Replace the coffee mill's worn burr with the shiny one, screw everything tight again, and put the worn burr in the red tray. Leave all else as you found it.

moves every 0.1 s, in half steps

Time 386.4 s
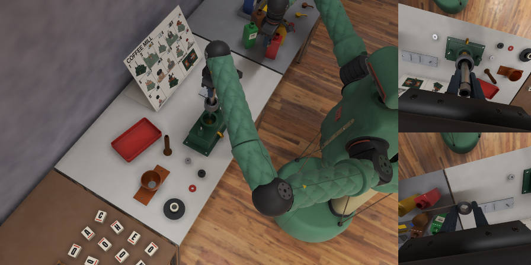C559 R593791538500600500450500414033e664774635 L529776454500600500450500414021e571743337

hold
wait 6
L502498496
L502502496
L502510498
L502514498
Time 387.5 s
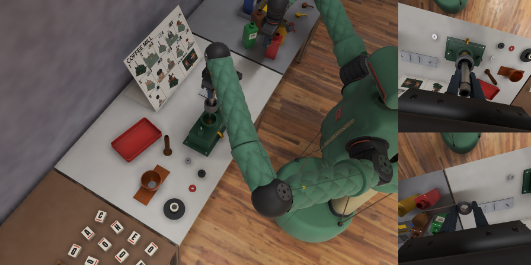C559 R593791538500600500450500414033e664774635 L529779454500600500450500414021e571744336

L502516498
L502518498e492512503
L502520498
L502518498
L502518498
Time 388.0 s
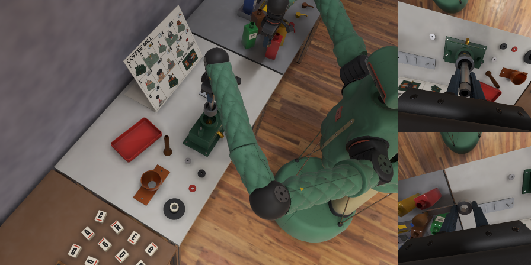C559 R593791538500600500450500414033e664774635 L529786454500600500450500414021e570746335

L502518498502500500500
L504518499
L502518498
L502518498e491512507
L502518498
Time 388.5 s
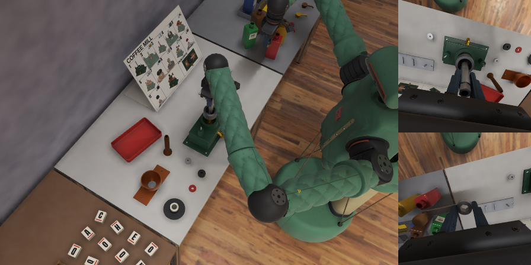C559 R593791538500600500450500414033e664774635 L529792454500600500450500414021e569749334

L502518498
L502518498
L504516499
L504516499
L502512498
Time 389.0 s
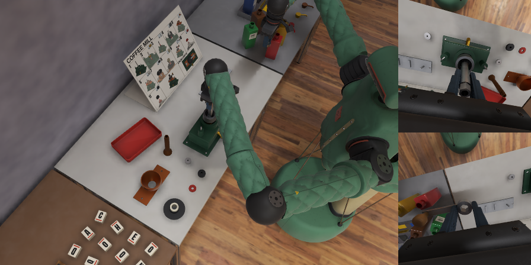C559 R593791538500600500450500414033e664773635 L529798454500600500450500414021e568752333

L502506498
L502500498
hold
hold
L502492498
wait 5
L502494498e497500510
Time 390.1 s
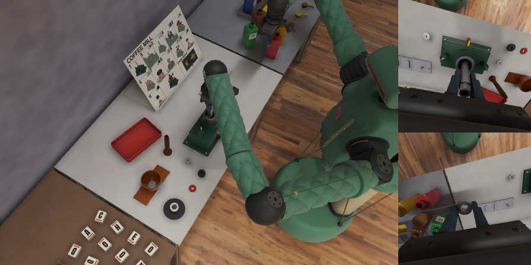C559 R593791538500600500450500414033e664773635 L529800454500600500450500414021e567753333

L502496498
L502498498
L502502498
L502504498
L502504498
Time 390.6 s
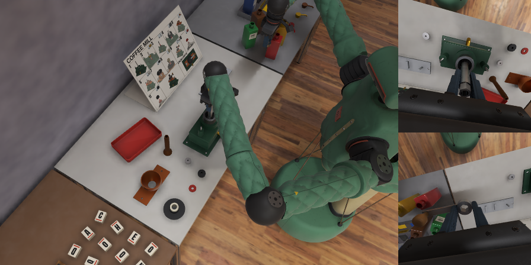C559 R593791538500600500450500414033e664774635 L529801454500600500450500414021e568753333

L502504498
L502504498
L502502498
L502500498
L502500498
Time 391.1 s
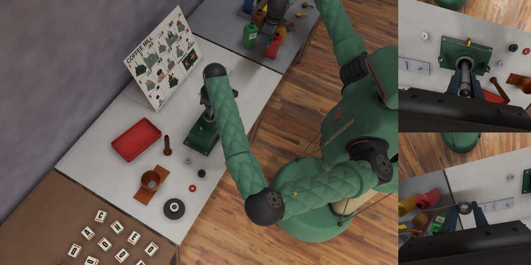C559 R593791538500600500450500414033e664774635 L529804454500600500450500414021e567755333

L502500500
hold
hold
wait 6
L502496498
L502498498
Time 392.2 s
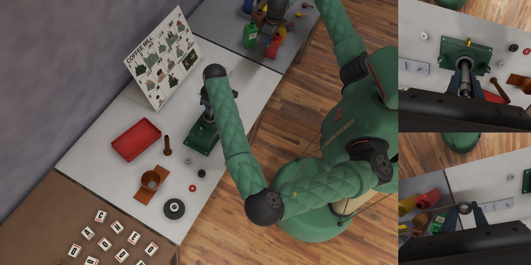C559 R593791538500600500450500414033e664774635 L529805454500600500450500414021e567755333

L502502498
L502504498
L502504498
L502504498
L502506498
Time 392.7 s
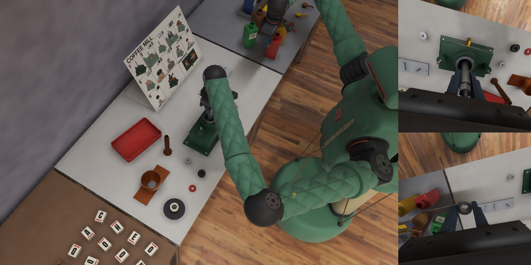C559 R593791538500600500450500414033e664774635 L529806454500600500450500414021e567756333

L502506498
L502504498
L502502498
Le495500509
hold
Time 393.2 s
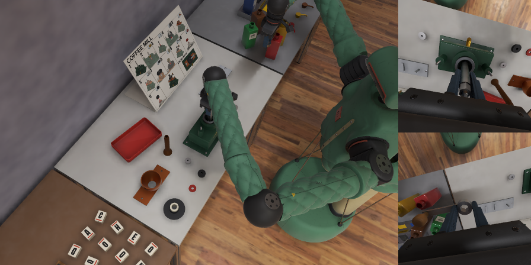C559 R593791538500600500450500414033e664774635 L529808454500600500450500414021e567756333

hold
hold
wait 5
L502502498500500500531
hold
hold
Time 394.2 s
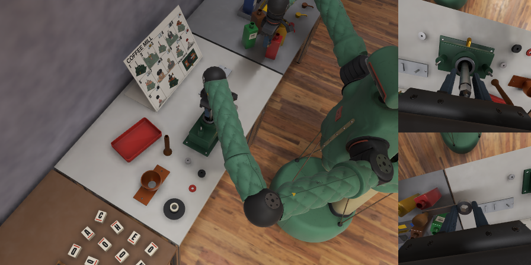C559 R593791538500600500450500414033e664774635 L529809454500600500450500414048e566756333

hold
hold
hold
L502488498
L502480498
L502468496
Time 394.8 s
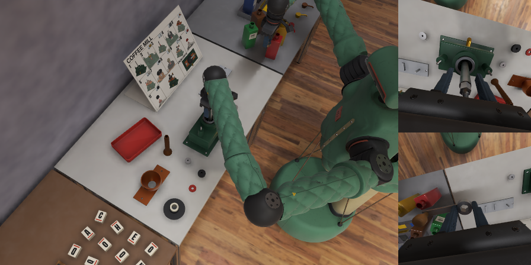C559 R593791538500600500450500414033e664773635 L529807454500600500450500414052e567756333

L502462496
L502458498
L502458498
L502464498e500486512
L502474498
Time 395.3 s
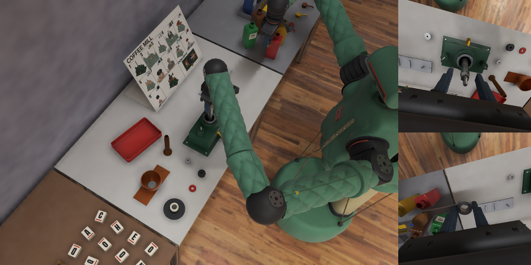C559 R593791538500600500450500414033e664773635 L529798454500600500450500414052e568752334

L502486498
hold
hold
hold
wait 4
L502484498
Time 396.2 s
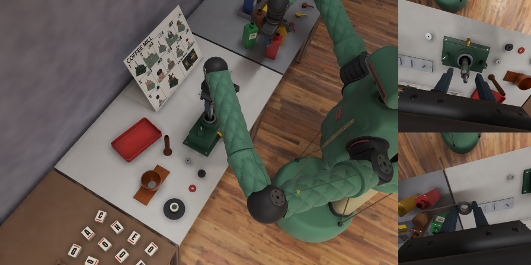C559 R593791538500600500450500414033e664773635 L529796454500600500450500414052e568751334

L502470498
L501456496
L497450492502500502500
L484452482503500506500
L470462470506500513500e510496481
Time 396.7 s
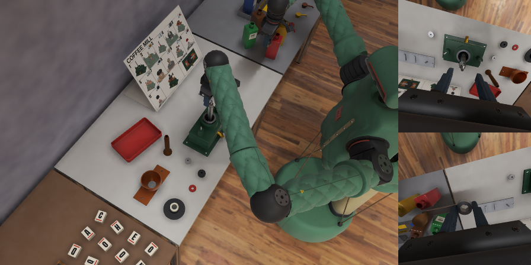C559 R593791538500600500450500414033e664773635 L527785452497600502450500414052e570748333

L459476460510500517500
L454488454512500518500
L453496456512500518500
L451496455512500520500e513522461
L451498459511500522500
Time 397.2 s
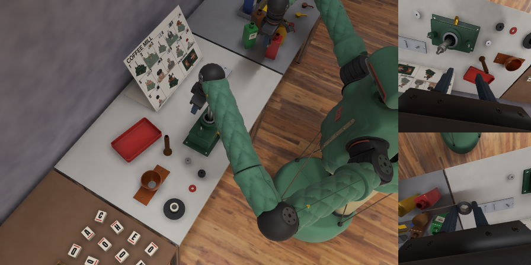C559 R593791538500600500450500414033e664774635 L514783441480597512449501414052e575751321

L451502459511500522500
L452508462513500522500
L452516466513500524500
L455524472513500524500e508534467
L458528479515500524500
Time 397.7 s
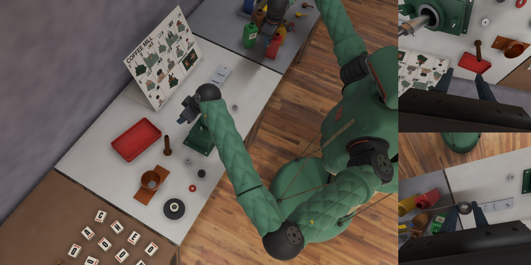C559 R593791538500600500450500414033e664774635 L501787433463590522449500414052e579759310

L462530483515500524500
L462534485515500524500
L461534487513500524500
L463534487513500524500
L465536487515500524500
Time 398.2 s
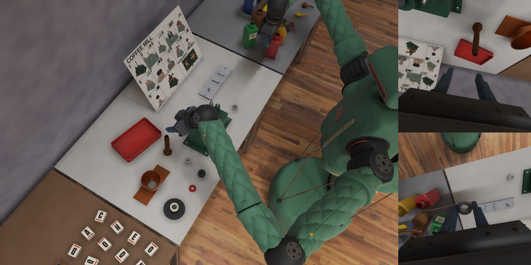C559 R593791538500600500450500414033e664773635 L489797429443575534449500414052e582770302

L467540488515500524500e507544479
L471548488513500522500
L477554491512500520500
L487558494510500517500
L494562497508500513500e499544492
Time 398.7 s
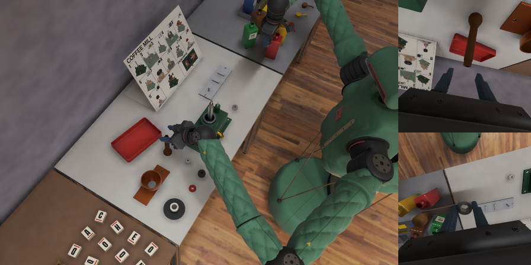C559 R593791538500600500450500414033e664774635 L483812427431559541449500414052e584782296

L498562498507500511500
L500560498505500511500
L502556498505500509500
L502550498505500507500e496536499
L502542498505500507500
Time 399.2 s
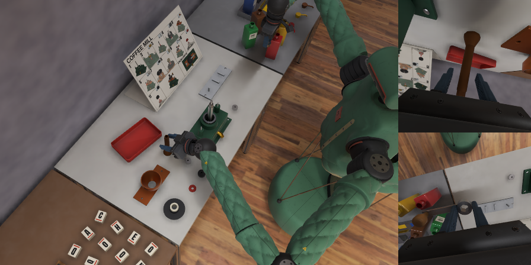C559 R593791538500600500450500414033e664774635 L483827427426552544449500414052e585792293

L502530500
L502514500502500502500
hold
hold
L502496498
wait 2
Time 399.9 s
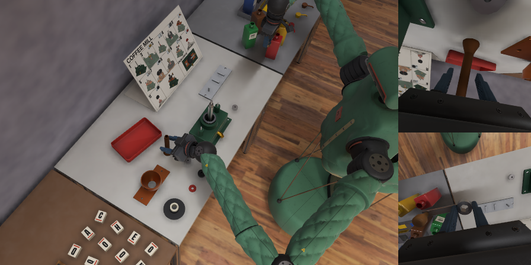C559 R593791538500600500450500414033e664774635 L483831427426550544449501414052e585795293

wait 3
L502498500500500502460
L502498500500500502460
L502498498500500500460
L502496498500500500460
L502496498500500500472
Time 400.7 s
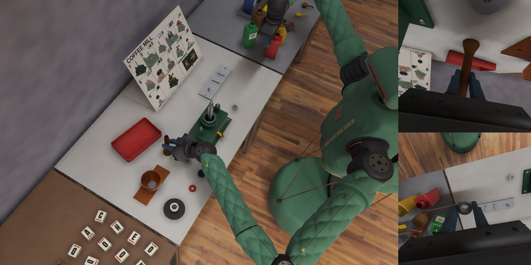C559 R593791538500600500450500414033e664774635 L483831427425550544449500414021e585795293

hold
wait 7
L502484498
L502470500
L500456500498504498500e495472507
L500452502497508494500
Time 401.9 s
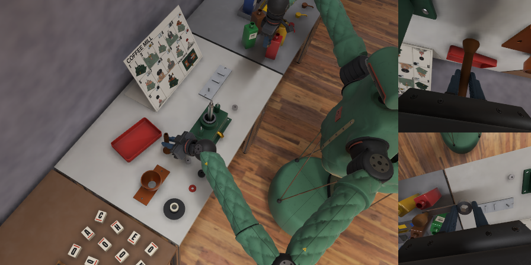C559 R593791538500600500450500414033e664774635 L482825427427551545448500415021e585792293

L496454501493516489500
L492466501490520487500
L492474501490522487500
L492478501490524487500
L492482499488524486500
